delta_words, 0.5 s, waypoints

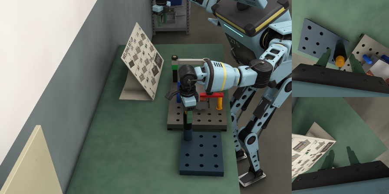R 31 928 2024, 0 100 0, 68 0 73, 40. L 106 1002 1223, 0 100 1, -15 -1 99, 58. Base. Camera 1165, -4 59 81, 100 7 0

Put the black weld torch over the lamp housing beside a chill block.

L down 1 close 29 B500500500
